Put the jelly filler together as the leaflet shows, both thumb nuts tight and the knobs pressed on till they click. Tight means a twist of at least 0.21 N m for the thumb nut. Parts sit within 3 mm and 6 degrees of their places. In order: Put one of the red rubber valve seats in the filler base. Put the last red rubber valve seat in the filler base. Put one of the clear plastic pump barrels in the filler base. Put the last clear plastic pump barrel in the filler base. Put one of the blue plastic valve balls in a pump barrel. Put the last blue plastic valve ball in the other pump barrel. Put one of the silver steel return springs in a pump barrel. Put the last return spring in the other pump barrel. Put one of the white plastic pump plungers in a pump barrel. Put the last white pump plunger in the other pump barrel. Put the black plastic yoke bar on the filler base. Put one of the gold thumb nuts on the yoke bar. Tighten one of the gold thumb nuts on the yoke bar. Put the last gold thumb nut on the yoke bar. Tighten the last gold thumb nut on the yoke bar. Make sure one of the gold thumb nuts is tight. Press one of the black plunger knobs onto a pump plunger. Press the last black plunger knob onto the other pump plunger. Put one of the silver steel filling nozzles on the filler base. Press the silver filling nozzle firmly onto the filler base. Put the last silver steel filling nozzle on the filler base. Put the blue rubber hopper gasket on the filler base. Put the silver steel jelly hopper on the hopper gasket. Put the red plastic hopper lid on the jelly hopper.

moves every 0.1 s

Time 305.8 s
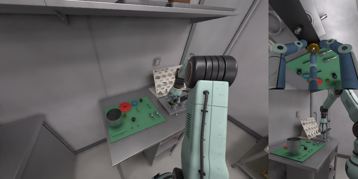C537 R578633385500600500431500428034t500475646i521513646m478513646e552531312

R499500499500551500500i502500501
R499500499500551500500t500499500
R500500500500551500500
R500500501500552500500
R500501500500552500500
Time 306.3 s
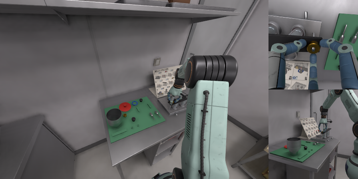C537 R578633385500600500401500517036t500474647i522513647m477513647e552531312

R500500500500552500500
R500500500500552500500
R500500500500552500500
R499500500500551500500
R499500500500551500500
